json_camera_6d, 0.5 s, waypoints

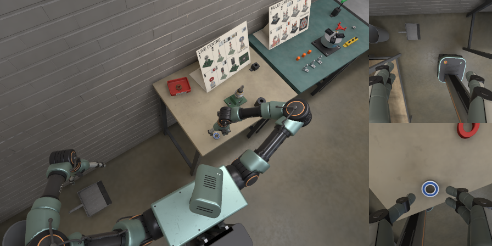R 198 60 1291, -4 41 91, 98 -16 11, 55, tips 0 -37 146, 12 36 147, -12 36 147. L -443 228 998, -4 41 91, 88 -42 23, 126, tips 0 75 145, 12 -74 147, -12 -74 147. Base. Camera 1248, 4 -41 -91
{"right": {"position": [0.198, 0.060, 1.291], "rotation": [-0.191, -0.897, 0.399, 0.981, -0.159, 0.111], "gripper": 0.055, "thumb": [0.000, -0.037, 0.146], "index": [0.012, 0.036, 0.147], "middle": [-0.012, 0.036, 0.147]}, "left": {"position": [-0.443, 0.228, 0.998], "rotation": [-0.476, -0.807, 0.350, 0.879, -0.420, 0.226], "gripper": 0.126, "thumb": [0.000, 0.075, 0.145], "index": [0.012, -0.074, 0.147], "middle": [-0.012, -0.074, 0.147]}, "base": [0.000, 0.000, 0.000]}

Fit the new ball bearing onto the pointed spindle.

{"right": {"position": [0.195, 0.073, 1.322], "rotation": [-0.191, -0.897, 0.399, 0.981, -0.159, 0.112], "gripper": 0.056, "thumb": [0.000, -0.036, 0.146], "index": [0.012, 0.036, 0.147], "middle": [-0.012, 0.036, 0.147]}, "left": {"position": [-0.443, 0.228, 0.998], "rotation": [-0.476, -0.807, 0.351, 0.879, -0.420, 0.226], "gripper": 0.126, "thumb": [0.000, 0.075, 0.145], "index": [0.012, -0.074, 0.147], "middle": [-0.012, -0.074, 0.147]}, "base": [0.000, 0.000, -0.001]}
